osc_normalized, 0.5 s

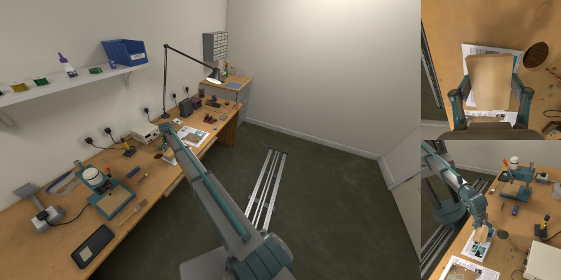R 825 186 55, 0 0 -100, 63 77 0, 74. Base. Camera 35 143 816, 72 -24 -66, -32 -95 0

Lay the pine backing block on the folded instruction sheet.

[0.138, -0.132, -0.098, 0.006, 0.003, -0.175, -0.21, 0.000, 0.000, 0.000]
